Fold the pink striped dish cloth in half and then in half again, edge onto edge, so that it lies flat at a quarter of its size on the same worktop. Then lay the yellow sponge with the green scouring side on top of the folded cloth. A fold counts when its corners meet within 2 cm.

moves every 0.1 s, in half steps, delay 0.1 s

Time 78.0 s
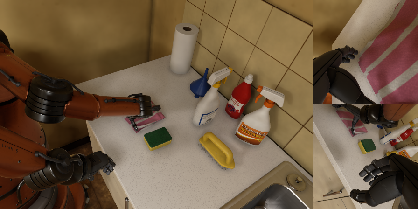C547 R471658324500600500564500577027t513519605i518559605m503559605r489559602e413551291 L483691401497600500562502421080t513531589i518390590m503389591r489389588e442607345

L494456495e487476487
L495456496
L496466499
L500480500
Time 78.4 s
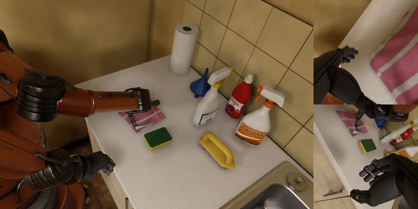C547 R471658324500600500564500577027t513519605i518559605m503559605r489559602e413551291 L482682400497600500562502421080t513531589i518390590m503389591r489389588e440601343

L500496500
L500500500
hold
L506504492500498500500t500494506i500511509m500511509r500511508
L522510477500492500500t500488509i500512509m500512509r500512509
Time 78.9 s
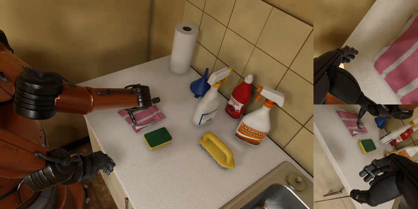C547 R471658324500600500564500577027t513519605i518559605m503559605r489559602e413551291 L482681400497600500562502421080t513531589i518390590m503389591r489389588e440601343

L526520472499488502500t500489508i500513509m500512509r500512509
L516534484t500492505r500504503
L504538498498496499500i500504503m500505503r500504503
L499530504t500497502i500502501r500503502
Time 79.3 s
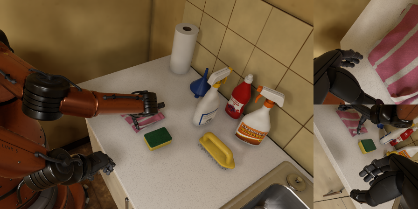C547 R471658324500600500564500577027t513519605i518559605m503559605r489559602e413551291 L486685396496600500566502425080t513520598i518404600m503402601r489401597e442606345

L499524504t500500501i500502501
L500520503t500497501i500507502m500504501
L502514501t500502499i500499500m501500500
L500506500t500499500i500501501m500501501r500506503
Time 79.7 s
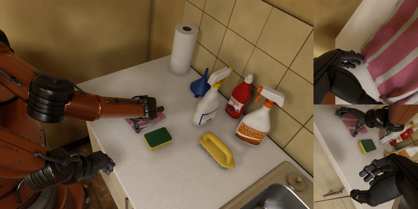C547 R471658324500600500564500577027t513519605i518559605m503559605r489559602e413551291 L486691396497600499567502426080t513517600i517407602m503406602r489404599e444609347

Lt500493502i500504502m500502501r500508503
Lt500489504i500508503m500505502
Lt500493502i500506502m500504501r500504501
Lt500497501r500503500
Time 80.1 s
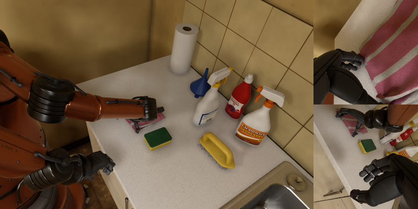C547 R471658324500600500564500577027t513519605i518559605m503559605r489559602e413551291 L487691396497600500567502426080t512513601i517409603m504409604r489412602e444609347

Lt500499500
Lt501501500i500502501
Lt501502500i500501501m500500501
L500506500
L500510500t500501499
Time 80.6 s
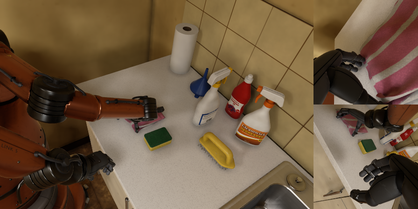C547 R471658324500600500564500577027t513519605i518559605m503559605r489559602e413551291 L487691396497600500567502426080t512513601i517409604m504410604r489414602e444609347

L502512501500504500500t500502499i501500500m500498499r500498499
L503514503500512500500t500505498i500495497m500494497r500491497
L503512503498512499500t500507497i501491495m500492496r500486494
Lt500506497i501492495m500492495r500488495
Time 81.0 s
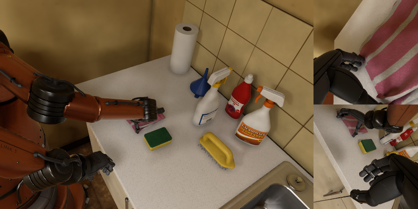C547 R471658324500600500564500577027t513519605i518559605m503559605r489559602e413551291 L487692397497600501564502423080t512516600i517407603m503407603r489412601e443610346

Lt499504497i501494495m500494496r500492496
Lt498503497i500496496
Lt501502498i500497497
Li500499499
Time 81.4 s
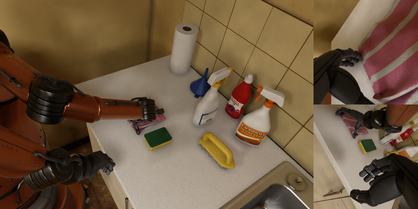C547 R471658324500600500564500577027t513519605i518559605m503559605r489559602e413551291 L487693397498600499562501422080t511523596i518399596m503399598r489399595e443610346

Lt502498501i500499500m500501501r500504503
Lt501492504i500503502m500503501
L499498502t502486506i500506503m500505501
L499492502t501485506i500507503m500505501r500502501
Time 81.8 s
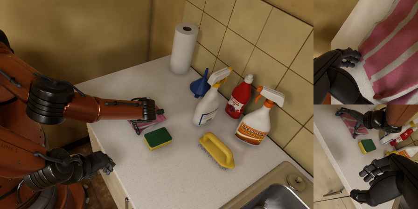C547 R471658324500600500564500577027t513519605i518559605m503559605r489559602e413551291 L487692397498600499562501422080t512520597i518400597m503401599r489402598e443609346

L497484503t501490505i500504502
L499474504t500496502i500501501m500500501
L500466503t500512495i500495498m500495499r500495497
L499464502
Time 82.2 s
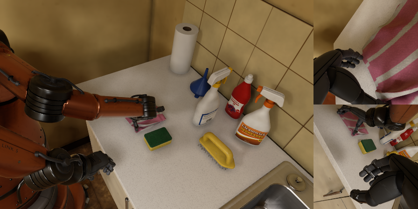C547 R471658324500600500564500577027t513519605i518559605m503559605r489559602e413551291 L487688397497600500562501422080t513511602i518404599m503403600r489403598e443607346

L497474500t500509496
Lt500503498r500499499
hold
hold
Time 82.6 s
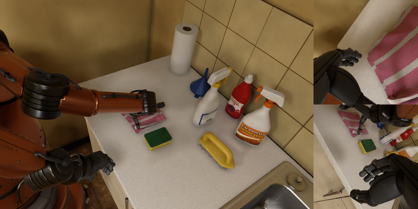C547 R471658324500600500564500577027t513519605i518559605m503559605r489559602e413551291 L487684397497600500562501422080t513522597i518399597m503399598r489398595e442604345

L495498519505502504500
L489496535508502506500e503514503
L482500540511502509500
L477508538511502509500
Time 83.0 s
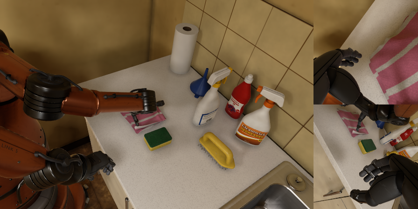C547 R471658324500600500564500577027t513519605i518559605m503559605r489559602e413551291 L485684403493600505561508421080t513522596i518399597m503399598r489398595e443606345

L480518527508500506500
L487524513
L496522502
L504514493
